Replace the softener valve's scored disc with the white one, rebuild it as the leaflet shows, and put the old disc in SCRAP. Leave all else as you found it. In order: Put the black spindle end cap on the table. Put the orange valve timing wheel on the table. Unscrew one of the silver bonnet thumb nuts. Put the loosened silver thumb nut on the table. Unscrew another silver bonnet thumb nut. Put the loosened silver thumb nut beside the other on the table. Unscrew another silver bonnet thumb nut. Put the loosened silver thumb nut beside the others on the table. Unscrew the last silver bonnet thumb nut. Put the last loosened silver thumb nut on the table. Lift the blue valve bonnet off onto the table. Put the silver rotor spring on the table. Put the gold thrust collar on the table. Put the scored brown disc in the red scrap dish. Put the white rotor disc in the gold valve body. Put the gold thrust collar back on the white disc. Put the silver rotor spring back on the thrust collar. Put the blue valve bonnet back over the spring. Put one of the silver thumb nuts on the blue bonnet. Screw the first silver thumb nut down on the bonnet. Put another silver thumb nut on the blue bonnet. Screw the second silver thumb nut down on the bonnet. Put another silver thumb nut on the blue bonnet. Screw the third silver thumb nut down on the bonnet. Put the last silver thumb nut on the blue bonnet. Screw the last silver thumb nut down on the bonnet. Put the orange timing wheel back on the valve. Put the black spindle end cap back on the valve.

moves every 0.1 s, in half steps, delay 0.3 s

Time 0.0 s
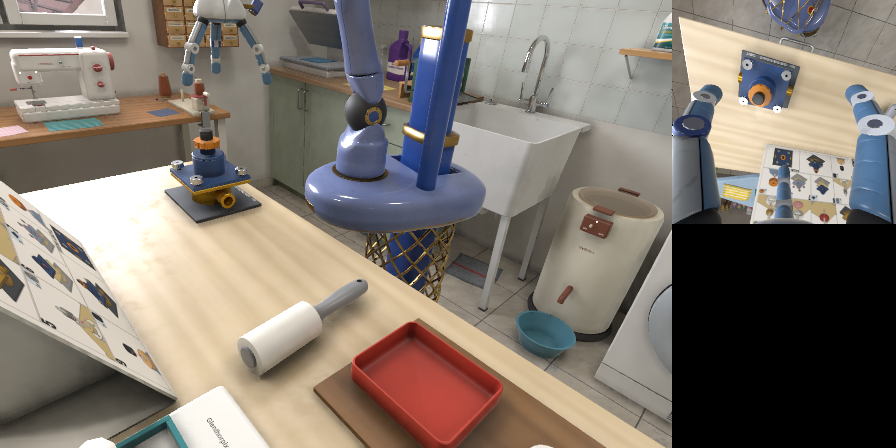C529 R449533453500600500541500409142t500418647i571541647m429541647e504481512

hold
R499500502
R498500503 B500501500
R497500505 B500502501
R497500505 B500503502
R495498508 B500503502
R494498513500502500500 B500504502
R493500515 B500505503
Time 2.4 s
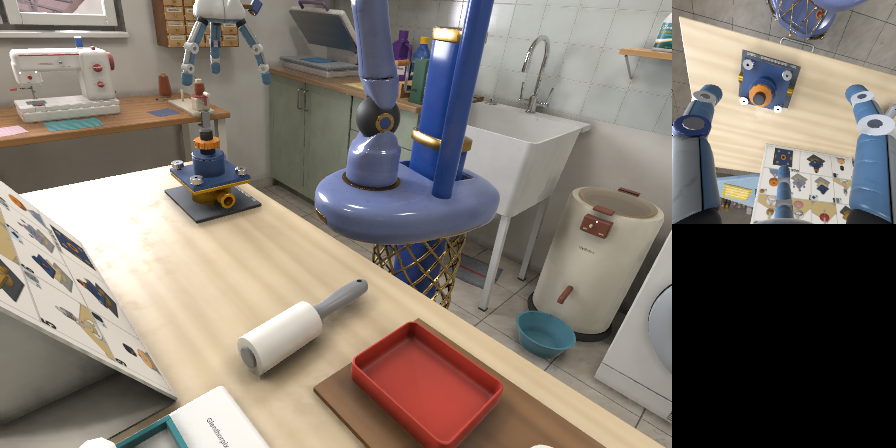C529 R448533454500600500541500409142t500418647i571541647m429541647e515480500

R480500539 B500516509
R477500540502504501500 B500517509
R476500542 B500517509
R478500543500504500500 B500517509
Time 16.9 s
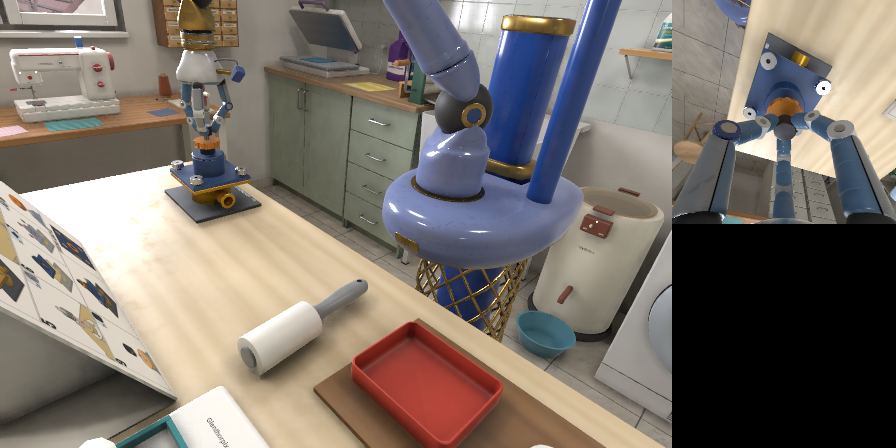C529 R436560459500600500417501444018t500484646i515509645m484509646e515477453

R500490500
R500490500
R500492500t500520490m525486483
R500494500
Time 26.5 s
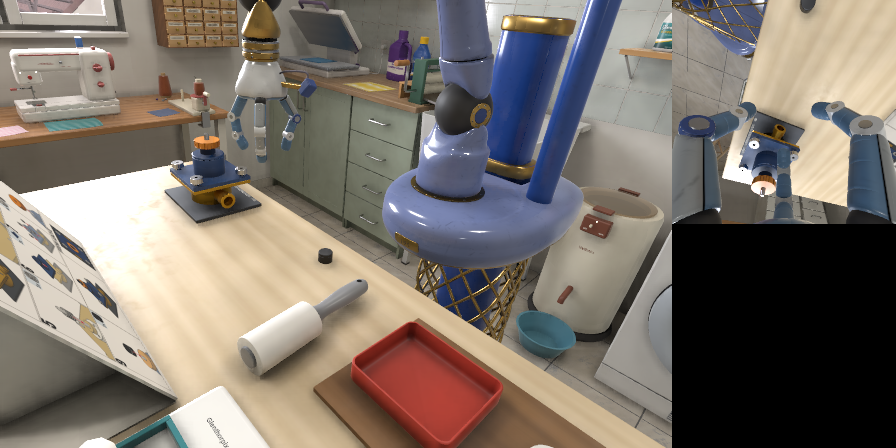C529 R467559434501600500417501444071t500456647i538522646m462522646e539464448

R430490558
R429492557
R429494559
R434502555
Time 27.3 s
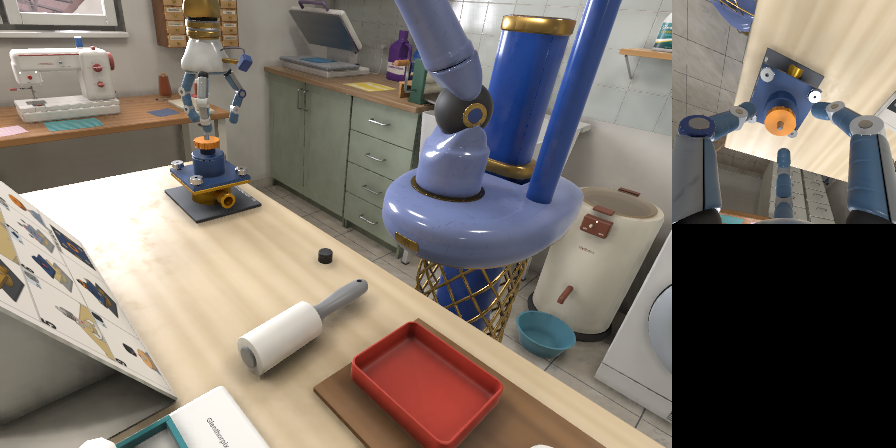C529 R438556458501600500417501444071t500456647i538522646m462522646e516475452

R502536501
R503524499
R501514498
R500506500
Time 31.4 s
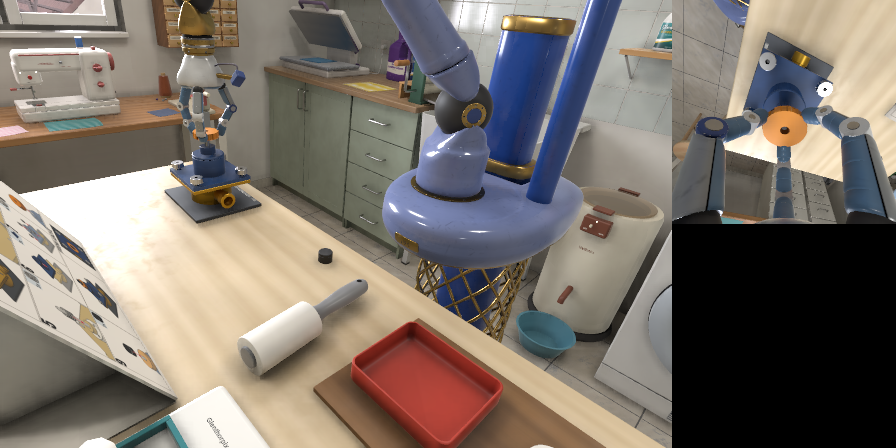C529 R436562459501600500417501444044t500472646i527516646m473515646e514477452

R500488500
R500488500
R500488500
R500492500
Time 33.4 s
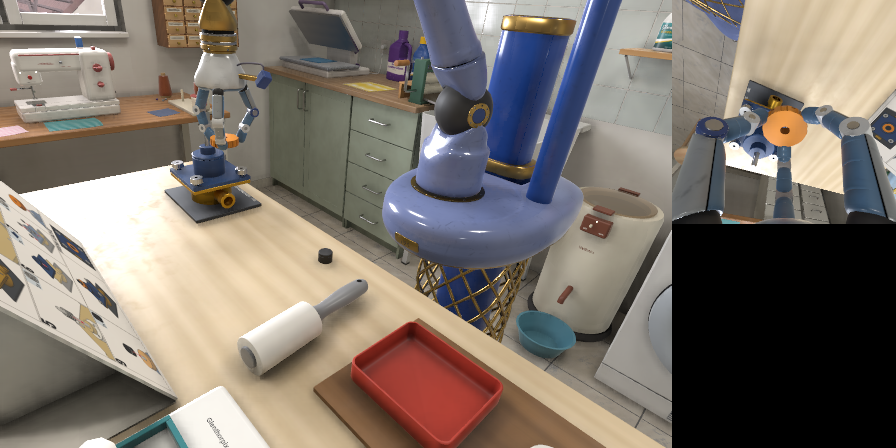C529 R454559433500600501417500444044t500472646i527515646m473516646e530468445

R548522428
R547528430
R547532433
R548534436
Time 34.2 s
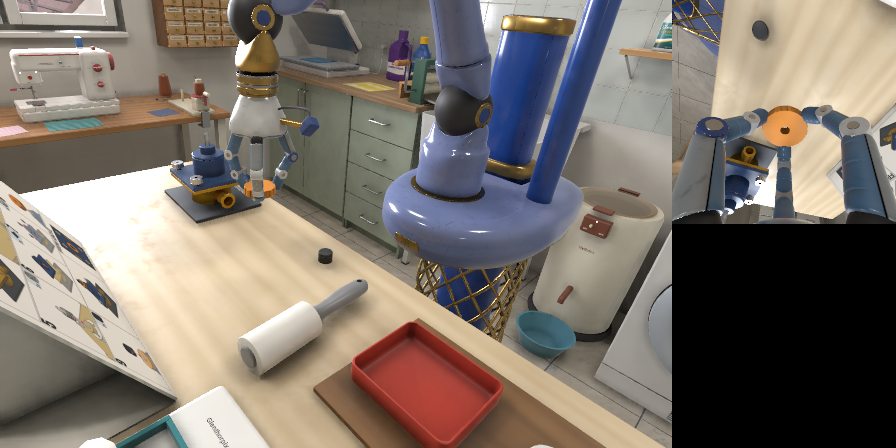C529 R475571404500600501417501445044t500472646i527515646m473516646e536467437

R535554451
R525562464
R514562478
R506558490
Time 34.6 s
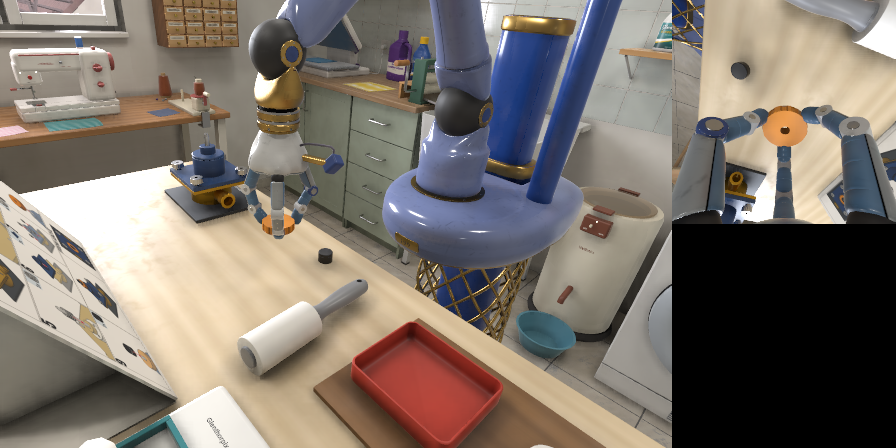C529 R483581391500600501417501445044t500472646i527515646m474516646e535469430

R504548498i479490491
R502538501
R500524500
R500514500
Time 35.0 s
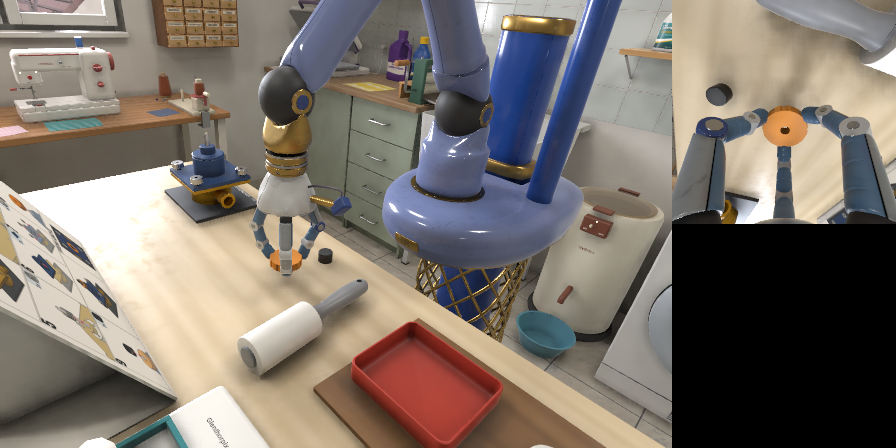C529 R485594388501600501417501444044t500472646i527515646m473516646e530474425

R500506500
hold
hold
hold
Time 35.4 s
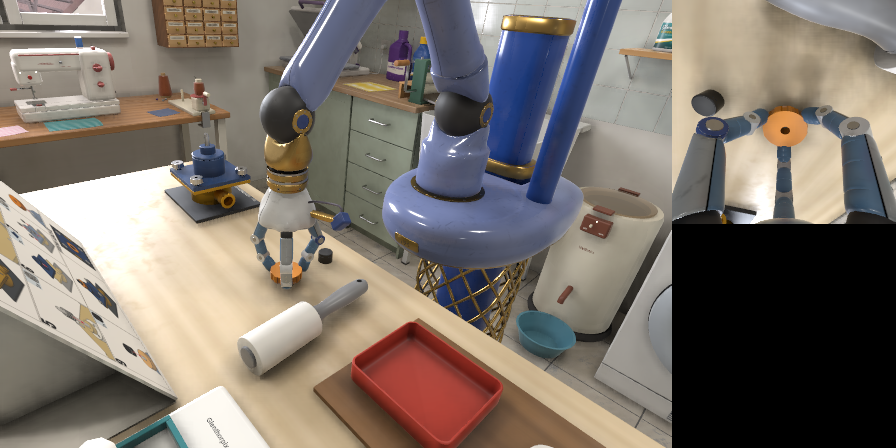C529 R485597388501600501417501444044t500472646i527516646m473516646e529475423

R500500500
R500502500
R500504500
R499504502
R499504502
Ri479489491m521491491
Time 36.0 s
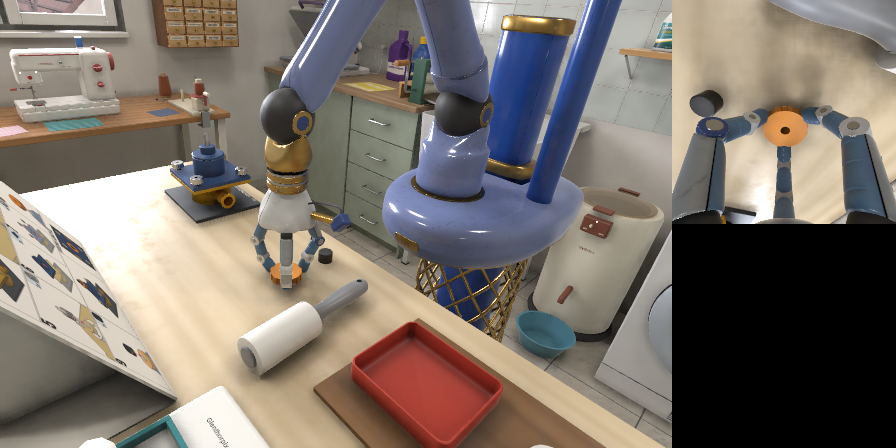C529 R485598388501600501417501444044t500472646i527516646m473516646e528476423

R502504501
R502504501
R500504500
R500504500
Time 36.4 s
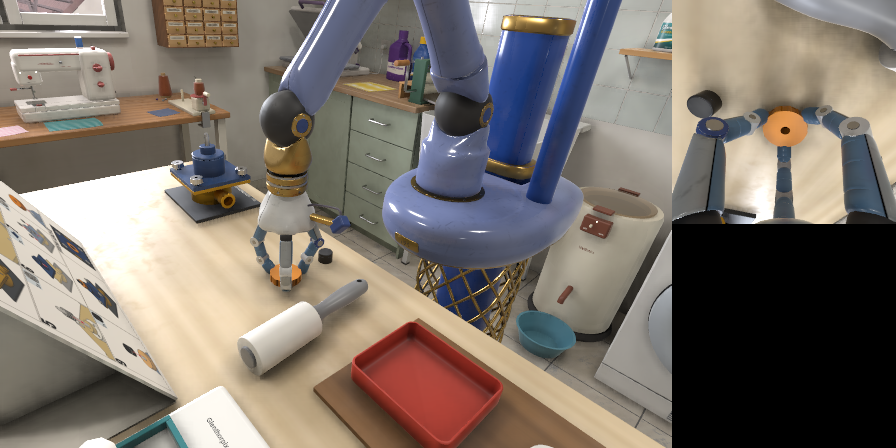C529 R485599388500600500417501444044t500472646i527515646m474516646e528476423

R500500500
hold
hold
hold
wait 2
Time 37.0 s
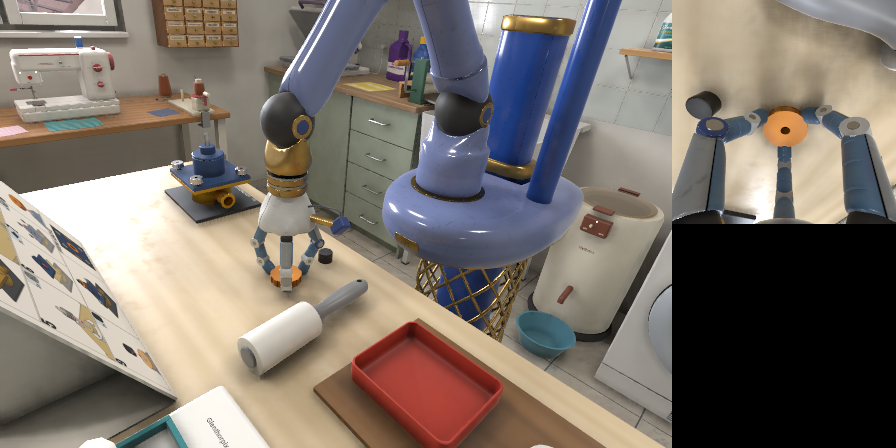C529 R485599388500600500417501444044t500472646i527515646m473516646e528476423

Rt500511496i484492494m516492494
Rt500504499i494497499m506497499
Rt500499500i501500500m499500500
Rt500499500i501501500m499501500
Rt500499500i501501500m499501500
Rt500498500i502501500m499501500
Rt500493500i505503500m495503500
Rt500488500i509505500m491505500
Rt500491500i510506500m490506500
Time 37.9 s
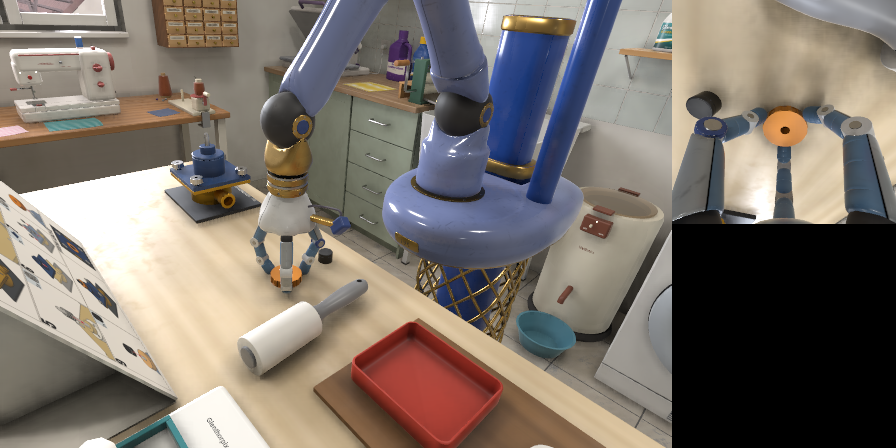C529 R485599388500600500417501444049t500469647i529516646m471517646e528476423

Ri508505500m491505500
Ri506504500
Rm496502500
Ri502502501
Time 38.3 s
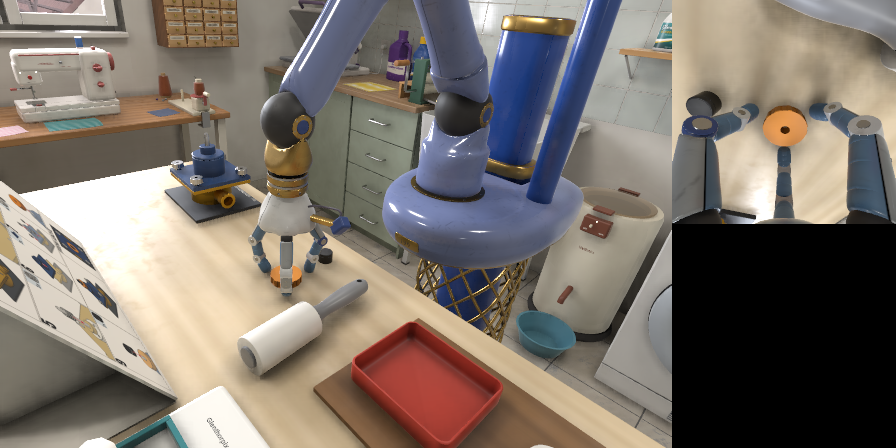C529 R485599388500600500417501444069t500459647i538521646m462522646e528476423

Ri500501501m499500501
Ri499500501m501499501
Rm505497500
Ri498499501m506497500
Ri500501500m502499500
R500498500t500503500i496498500m503498500
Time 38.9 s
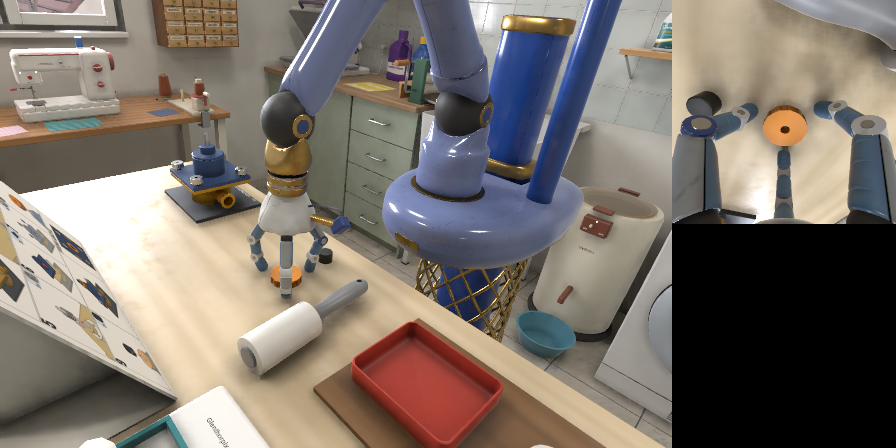C529 R485599388500600500417500444073t500459647i540523647m460523647e528476423

R502492501i496497500m504498500
R500478500t500503500i496497500
R500466500500502500500i496497500
R496452502t500505499i494497499m506497499
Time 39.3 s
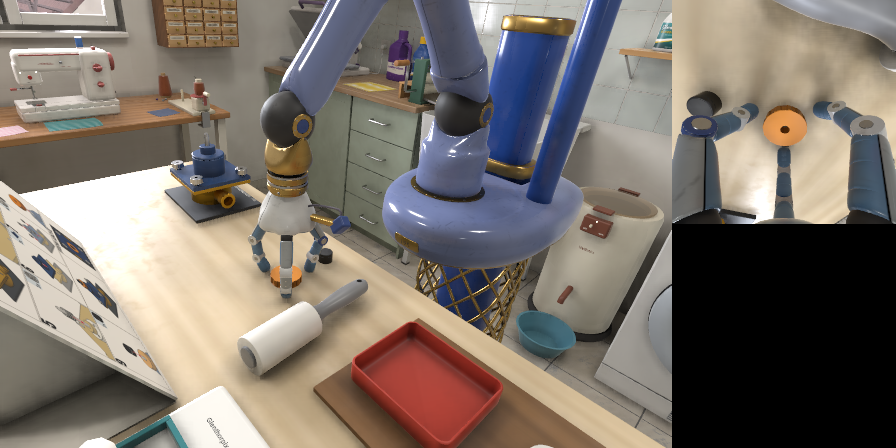C529 R485598388501600500417501444066t500461647i537522647m464521647e528476423

R493440507500504500500t500501500i498499500m501499500
R480438520500504500500t500499500i499500500
R462442538500504500500
R448450552501504498500
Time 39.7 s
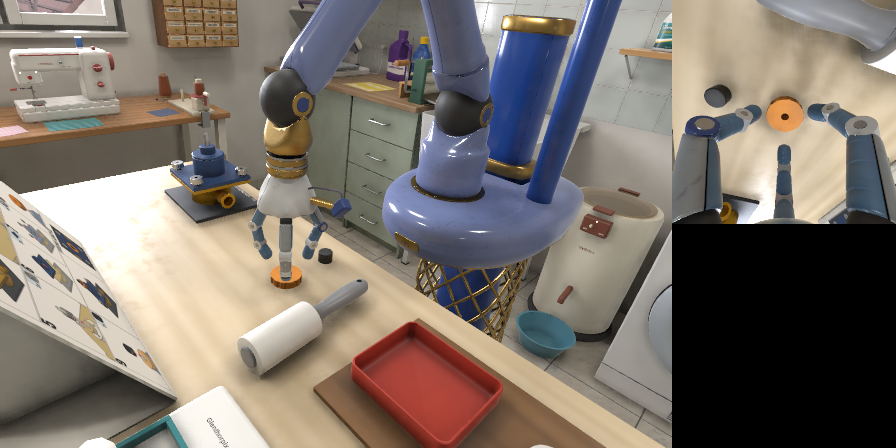C529 R485588389500600500416500446057t500464646i532519646m469518646e533472427

R444458559501504498500
R442466562500504500500
R438470565500506500500
R438472565
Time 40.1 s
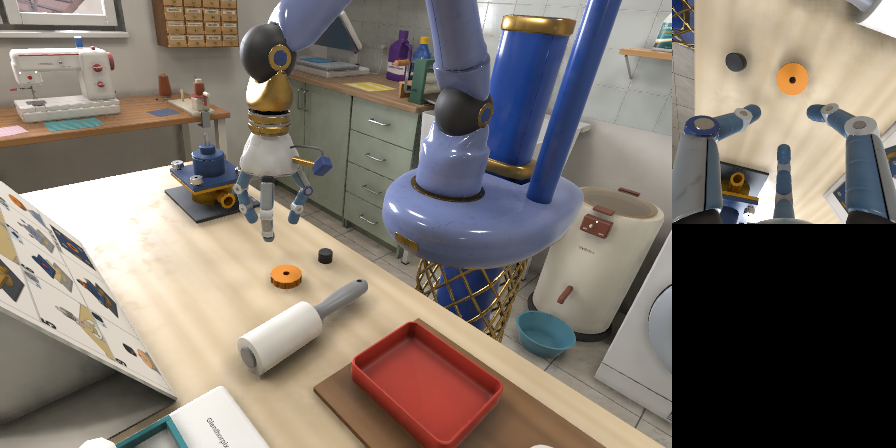C529 R475577399501600500414501448059t500462646i533519647m468518647e533469434

R440474561502504501500
R439476563502506501500
R437478566
R436482568500504500500
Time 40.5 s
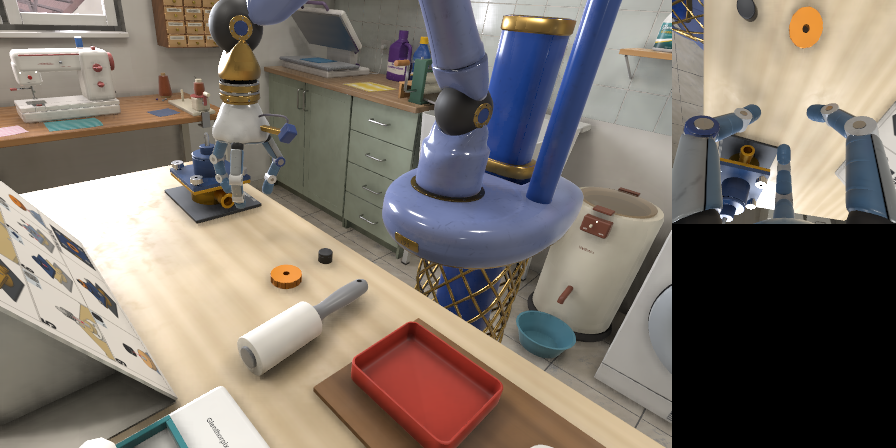C529 R462571413501600500413501451059t500462646i533519647m468518647e529470438

R437486566500506500500
R437490566
R438492565501504503500
R444502559501504503500
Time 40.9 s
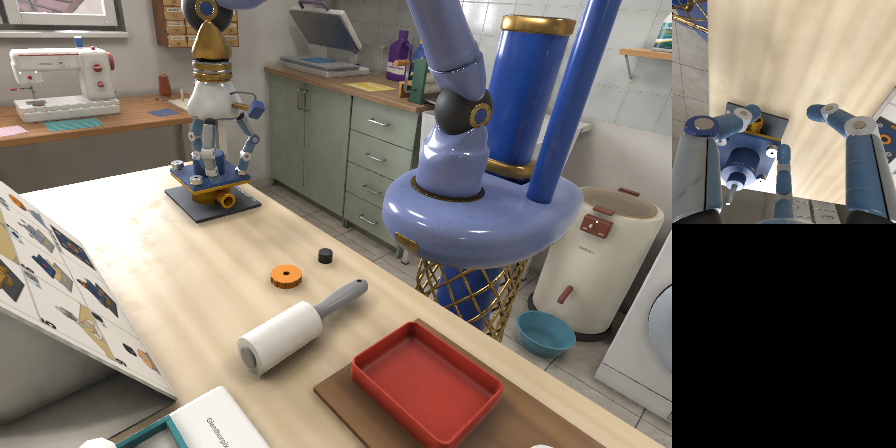C529 R447567429502600500411501455059t500462646i533519647m468518647e522473442

R453516548502504501500
R468530532500504500500
R483538515
R497534505501502503500
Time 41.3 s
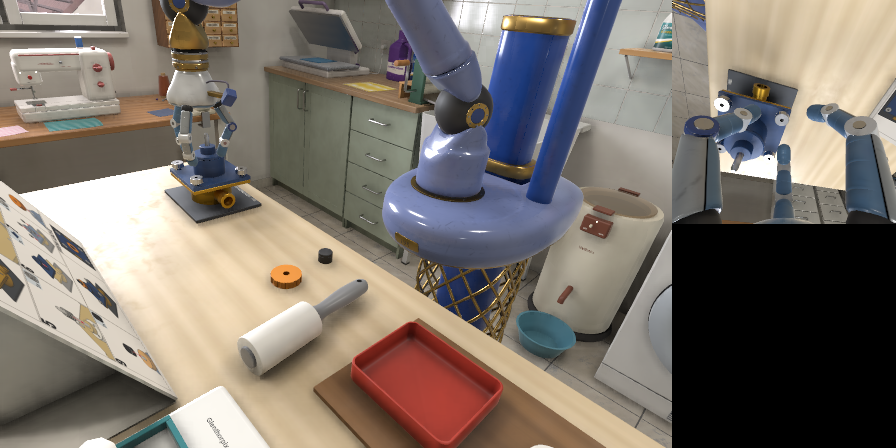C529 R437568440501600500410501457059t500462646i533519647m468518647e513479445

R499522502
R500512500
R500504500
hold
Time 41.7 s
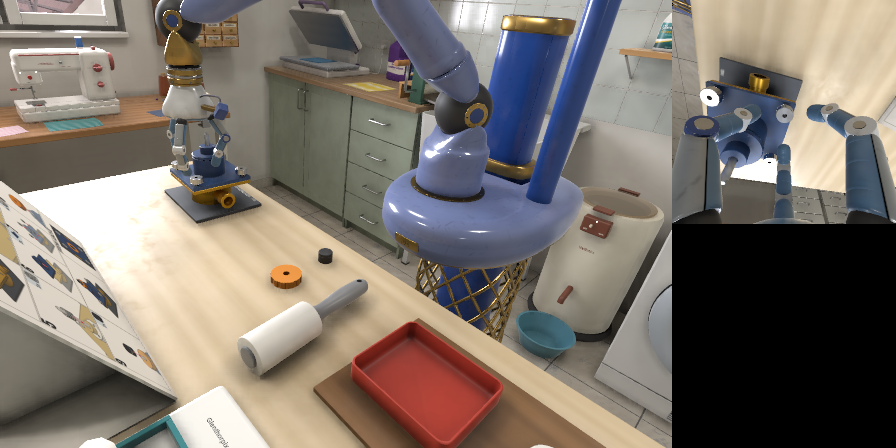C529 R434575442501600500409501459059t500462646i533519647m468518647e510481446

hold
hold
R500506500t500503500i497498500m503498500
R501514498t500508500i492495500m508496500
R499520497t500512500i490494500m509495500
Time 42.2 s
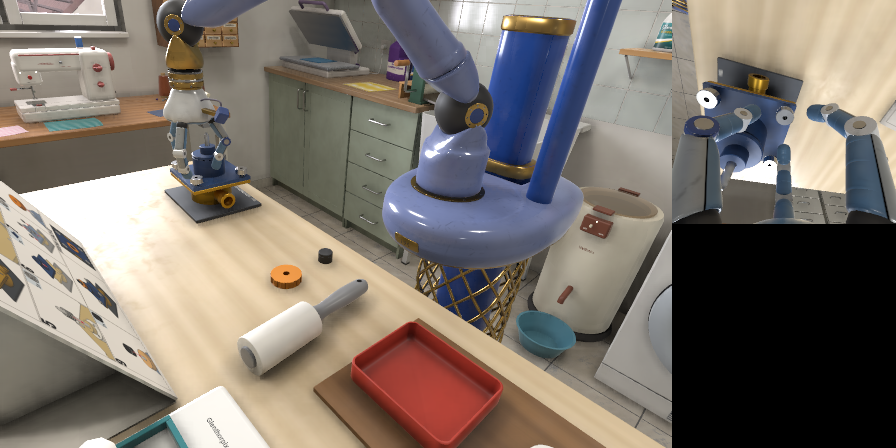C529 R434575442500600500409500459059t500462646i533519647m468518647e510481446

R499522497t500504499i495497498m505497498
R500520500t500501500i499499500m501499500
R500516500t500501500i499500500m500500501
Rt500507499i492495498m508496498
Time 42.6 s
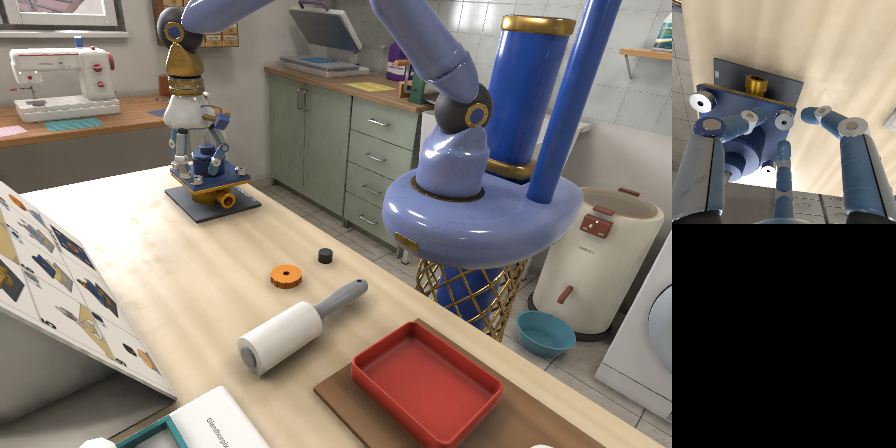C529 R434579442500600500409500459040t500472646i524514646m476514646e509483445

Rt500501500i499499500m501499500
R500500500t500501500i498499500m503498499
Rt500506498i492496497m509495497
Rt500501500i499499500m501499500
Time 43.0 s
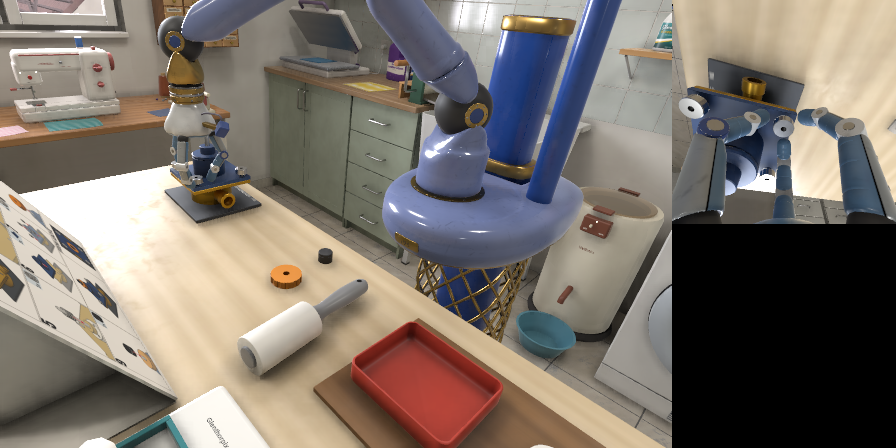C529 R434581442500600500409500459032t500475646i520512645m479512645e508483445

Rt500506498i492495497m508496497
Rt500499502i502501502m496502502
Rt500501502i500500502
Rt500501502i504503502
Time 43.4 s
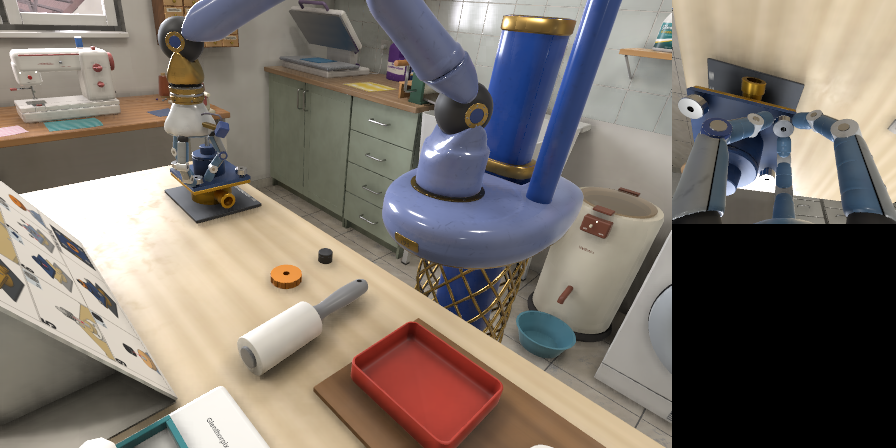C529 R434581442500600500409500459024t500478645i516509644m483510644e508483445

Rt500504500i503502501
Rt500506500
Rt500505500
Rt500501499i498499499m502499499
Rt500504497i493496497m506497498
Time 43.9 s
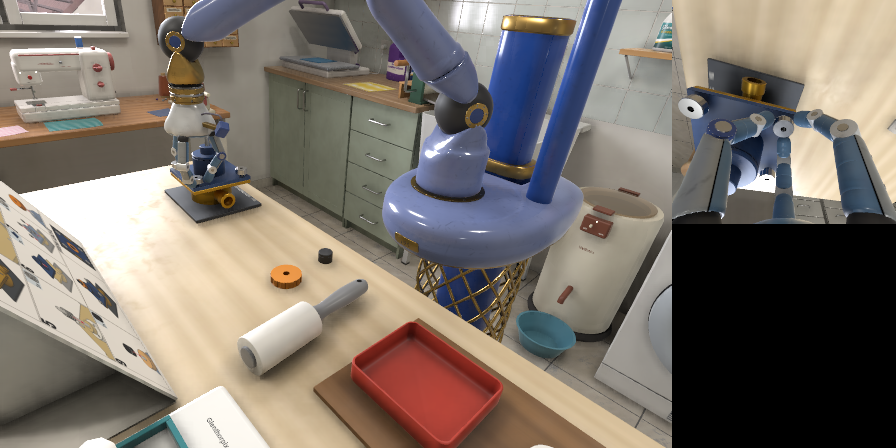C529 R434581442500600500409500459028t500480647i520512647m480512646e508483445

Rt500507496i490494496m510495496
Rt500508496i490494496m509495496
Rt500508497m507496497
Rm507496497
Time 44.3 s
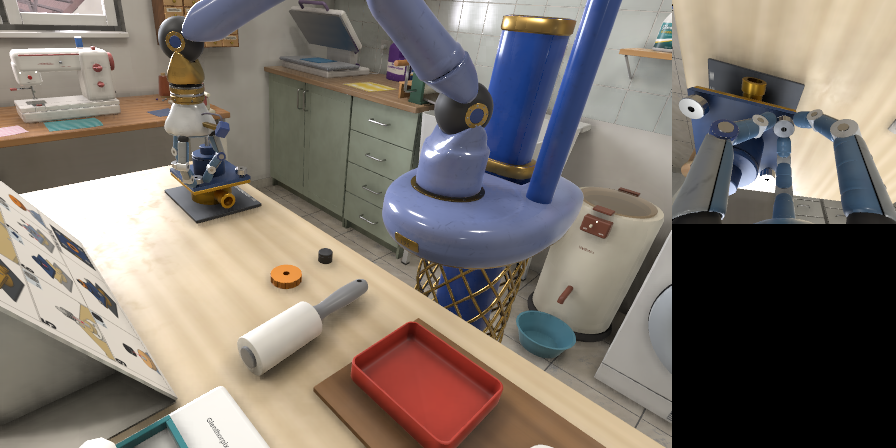C529 R434581442500600500409500459021t500482646i516509645m483510645e508483445

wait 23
R500500500500494500500
R500500500500484500500
R500498500500478500500
R500498500500476500500
R500500500500474500500
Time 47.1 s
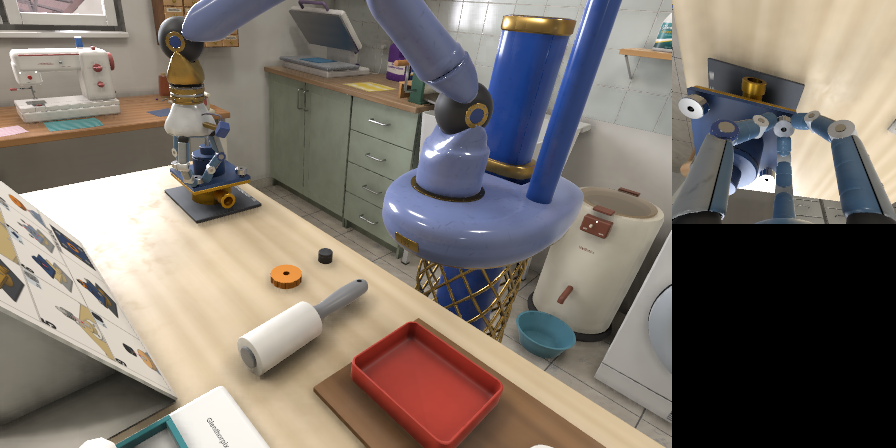C529 R434581442500600500410500456020t500482646i515509645m484509645e508483445

R500500500500474500500
R500498500500476500500
R500498500500476500500
R500500500500476500500
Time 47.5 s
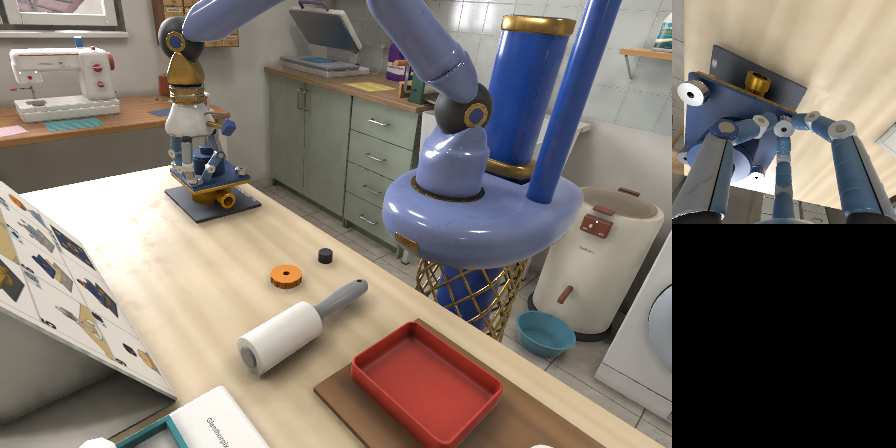C529 R434581442500600500420500440020t500482646i515510645m484509645e508483447

R500500500500480500500
hold
Ri494494497m508498497
hold
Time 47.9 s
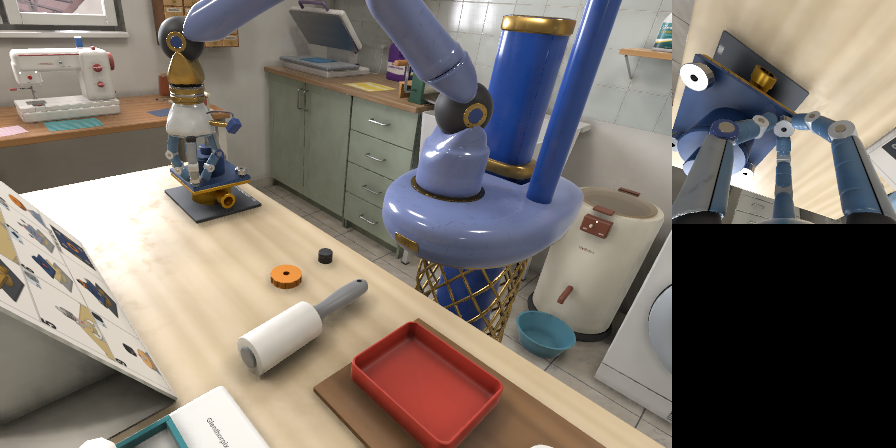C529 R434581442500600500432500427020t500482646i515510645m484509645e508483448

hold
Rt500504498i497497498m504498498
Rt500499500i499500500m500499500
Ri500501500m499500500
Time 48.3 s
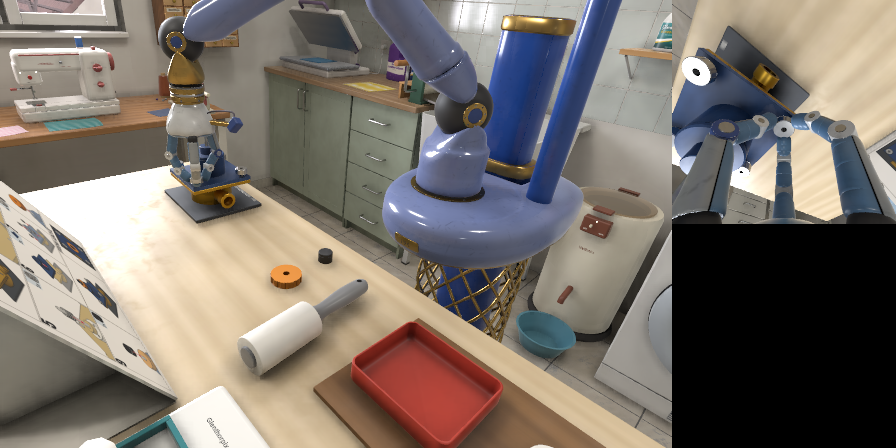C529 R434581442500600500434500425020t500482646i515509645m484510645e508483448

Rt500499500i501501500m498501500
Rt500498500i502501500m498501500
Rt500497500i503502500m497501500
Rt500497500m498501500
Rt500496500i503501501m498501501
Ri503501501m498501501
Rm498502501
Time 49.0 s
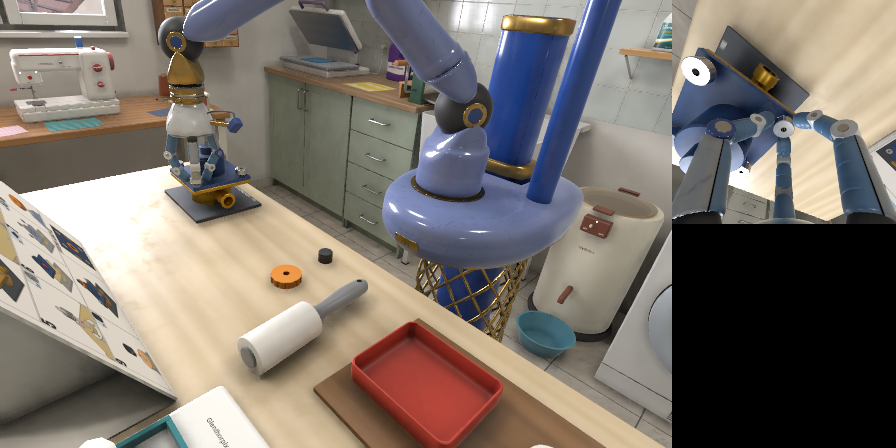C529 R434581442500600500434500425028t500478646i518512645m481511645e508483448

hold
Ri501501500
hold
Ri501500500
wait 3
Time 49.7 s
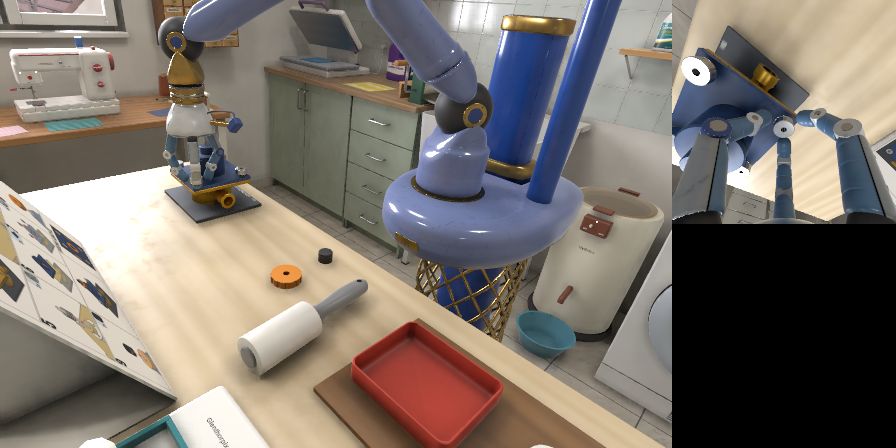C529 R434581442500600500434500425034t500475646i522513646m478513646e508483448

R500498500500544500500
R500498500500590500500
R501500498500608500500
R500500500500602500500
R500500500500566500500
hold
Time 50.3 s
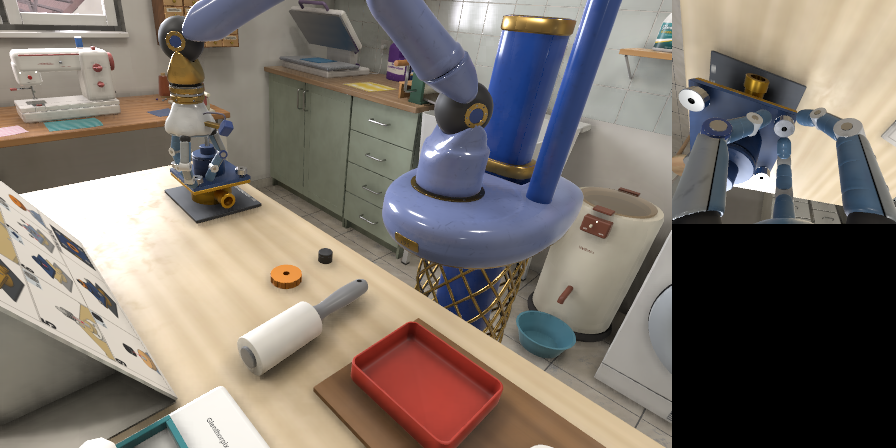C529 R434581442500600500405500469034t500475646i522512646m478513646e508483444

hold
R500498500500500500500
hold
R500500500
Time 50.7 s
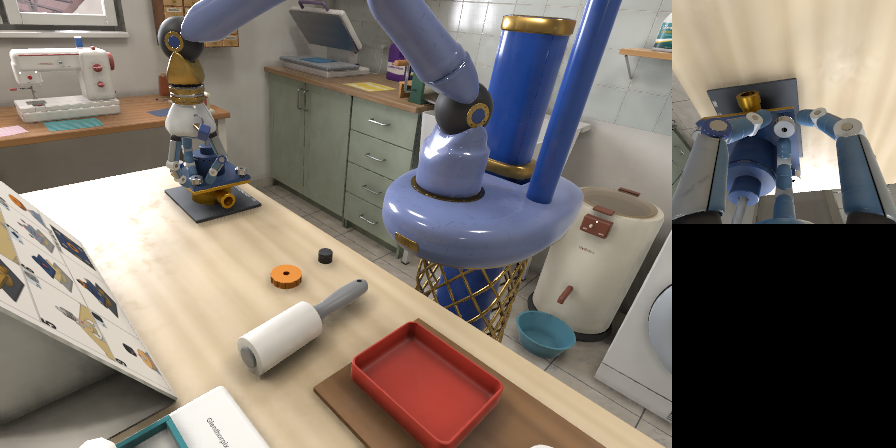C529 R434581442501600500400501498034t500475646i522512646m478513646e508484442

Rt500502500i498499500m501499500
Rt500505500i496498500m503498500
hold
Rt500505500i496498500m503498500
Rt500505500i496498500m503498500
Rm503498500
Rt500499500i496498500m503498500
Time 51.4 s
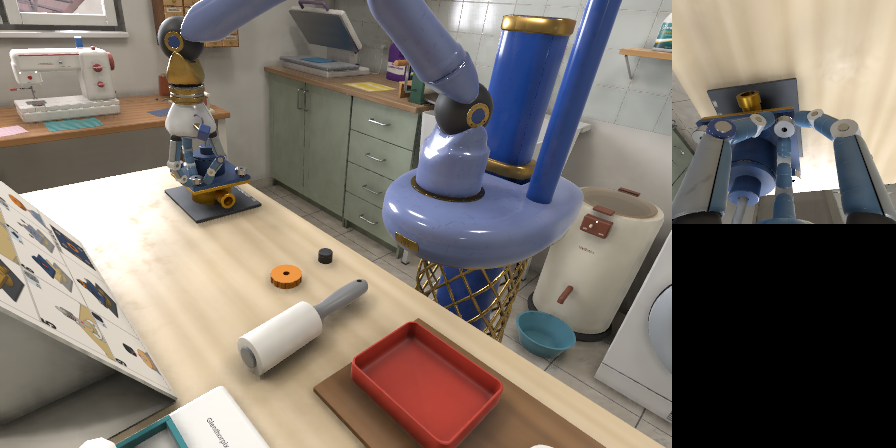C529 R434581442501600500400501498026t500480646i518511646m481511646e508484442

Rt500503499i498498499m502499499
Rt500508497i492495496m508495496
Rt500513494i486492492m514492492
R500500500500492500500t500513494i485491491m515491492
R500498500500456500500
R500498500500416500500
R499498502500396500500
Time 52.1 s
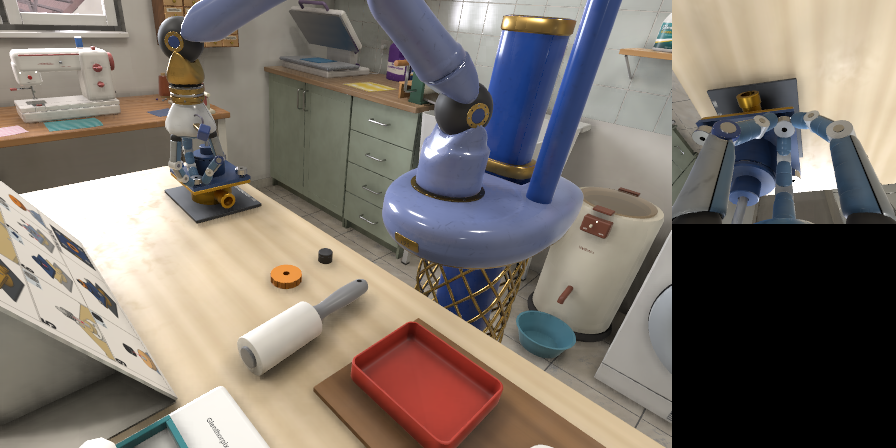C529 R434581442501600500400501497019t500483646i515509646m484510646e508484442

R500496500500398500500
R500496500500436500500
hold
R500498500500496500500
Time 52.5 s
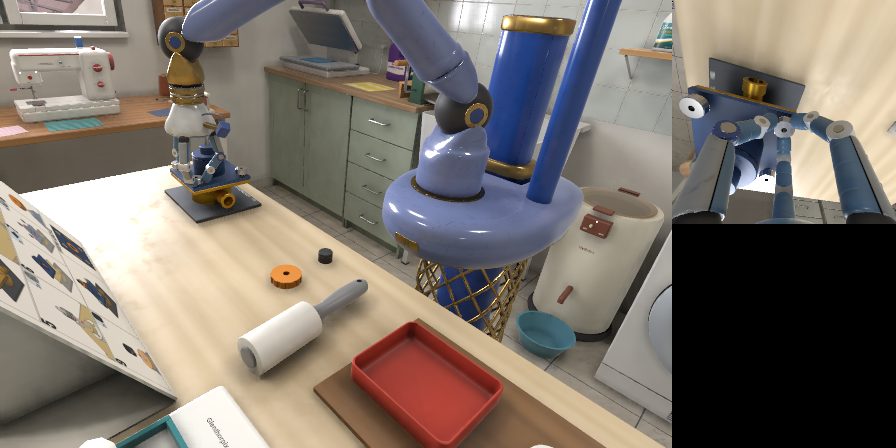C529 R434581442501600501420501441019t500483646i514509646m484509646e508483447

hold
hold
hold
hold
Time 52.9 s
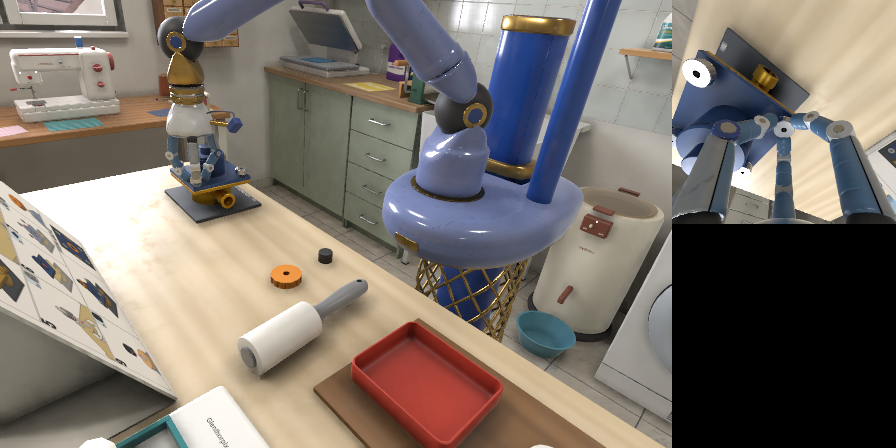C529 R435581442501600501433501426019t500483646i514509646m484509646e508483448

R500496500
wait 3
R500494500
hold
R500492500
hold
R500500500
Rt500513494i487491493
hold
hold
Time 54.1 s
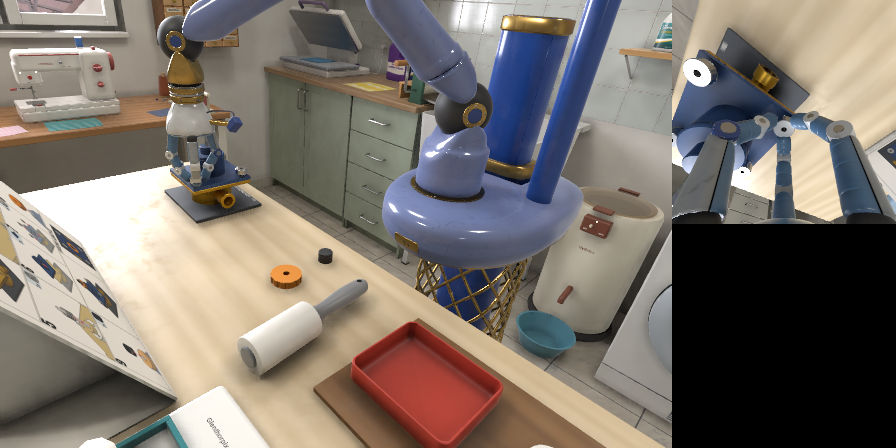C529 R434581442501600501433501426019t500483646i514509646m484509646e508483448

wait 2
R500498500t500510495i490493494m511493494
Rt500503498i497498498m504498498
Rt500499500i501500500m499500500
Rt500499500i501501500m499501500
Rt500499500i501501500m499501500
Rt500498500i502501500m498501500
Rt500495500i504502500m496502500
Rt500495500
Ri503502500m498501500
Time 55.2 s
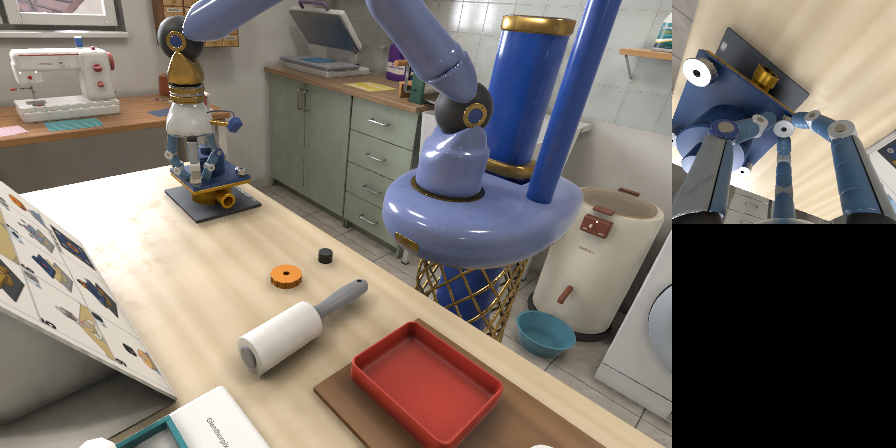C529 R434581442500600501433501426024t500480647i517510646m482510646e508483448

hold
R500500500500508500500
R500500500500546500500
R500500500500584500500
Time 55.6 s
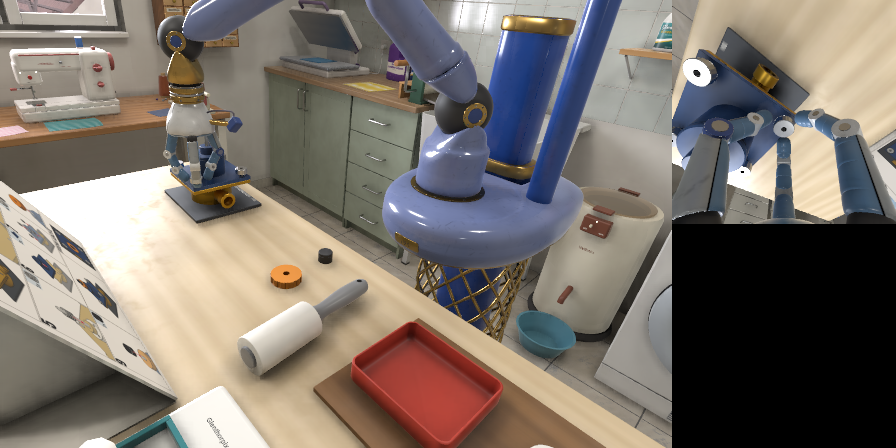C529 R434581442500600501432501427032t500475647i520512646m479512646e508483448

R501500498500602500500
R500500500500600500500
R500498500500564500500
R500498500500524500500
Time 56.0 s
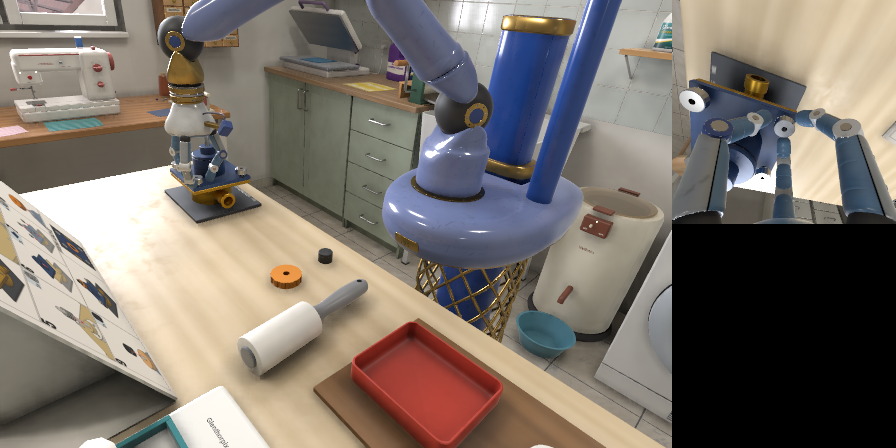C529 R434581442501600500405501469033t500475647i521512646m479512646e508484444

hold
R500500500
hold
hold
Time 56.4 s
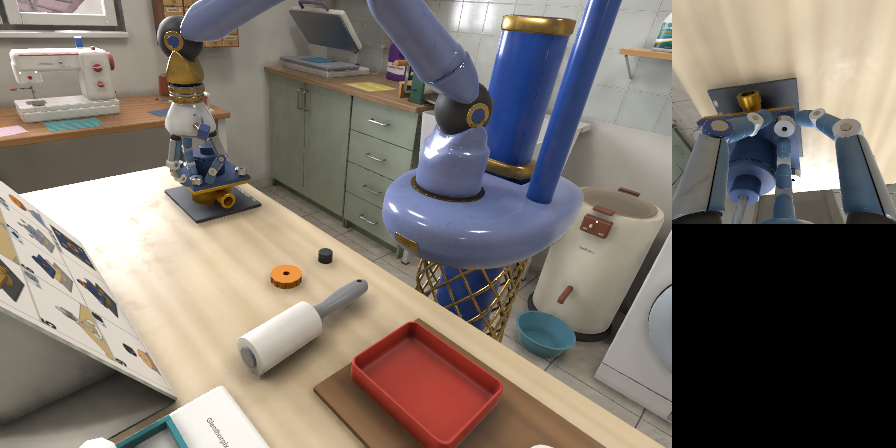C529 R434581442501600500400501497033t500475647i521512646m479512646e508484442

R500500500
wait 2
Rt500503500i499499500m502499500
Rt500505500i497498500m504498500
Rt500505500
Rt500505500i497498500m504498500
Rt500505500i497498500m504498500
Rt500505500i497498500m504498500
R500500500500494500500t500500499i496498500m499500500
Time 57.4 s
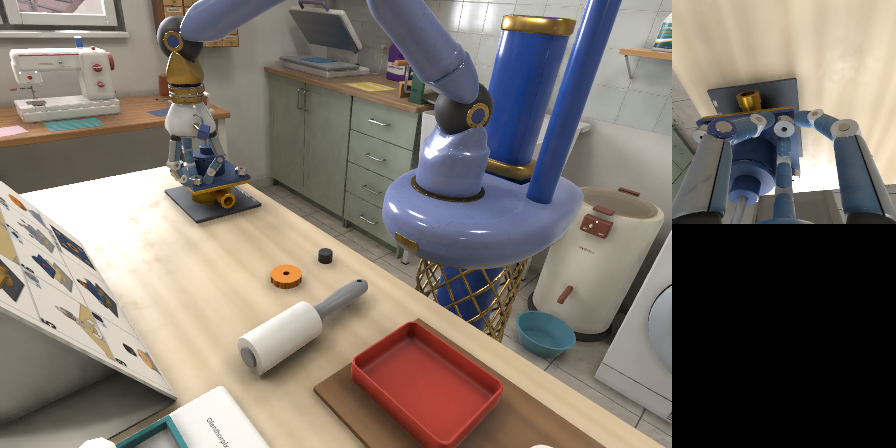C529 R434581442501600500400501497025t500480647i518511646m482510646e508484442

R500500500500456500500t500504498i497498499m504498498
R500500500500414500500t500509496i491495496m510494495
R500498500499396502500t500513494i487492492m517492491
R500496500499400502500t500514493i486491491m518491490
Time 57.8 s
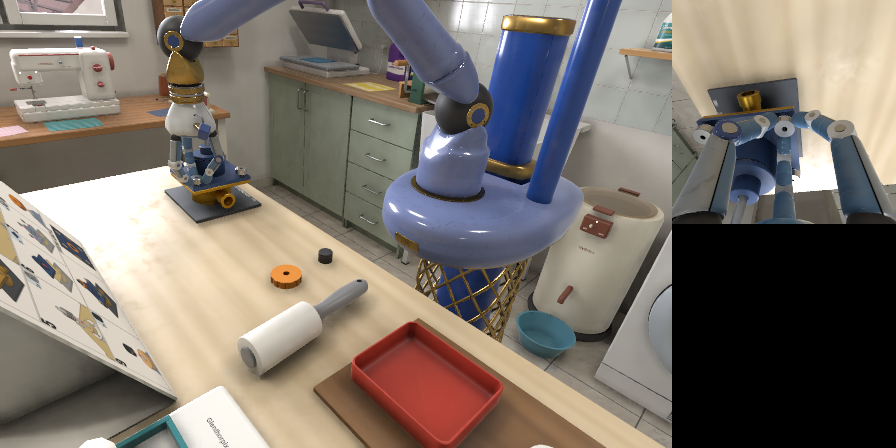C529 R434581442501600500400501492022t500482647i516510647m482510647e508484443

R498496499500438500500
R498496499500476500500t500513494
Rm517491491
hold
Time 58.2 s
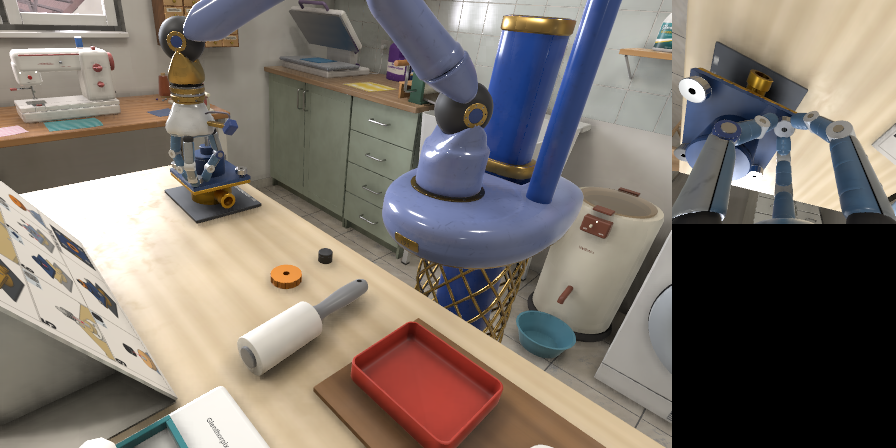C529 R435581442500600500429500429019t500484646i515509646m484509646e508483448

hold
R500500500500500500500
hold
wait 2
Rt500508496i491495495m510494495
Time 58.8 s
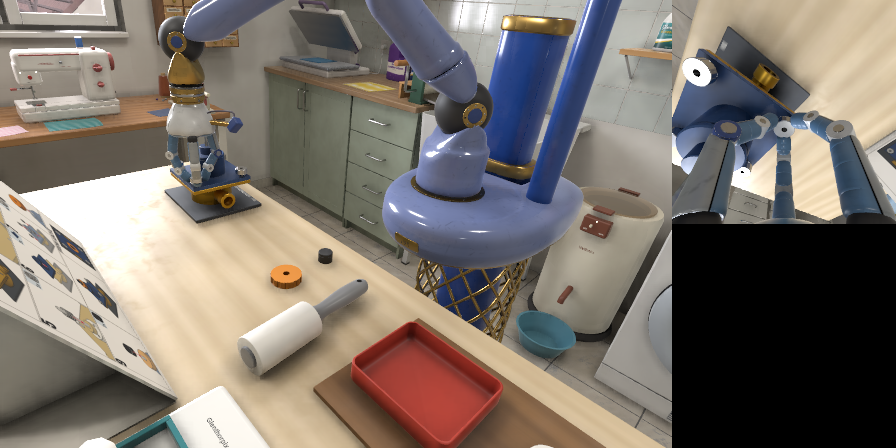C529 R434581442500600501433501426019t500484646i515508646m484509646e508483448

Rt500501499i498499499m502499499
Rt500499500i501500500m499500500
Rt500499500i501501500m499501500
Rt500498500i502501500m499501500
Rt500498500i502501500m498501500
Rt500494500i504502500m496503500
Rt500495500m497502500
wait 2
R500498500500518500500
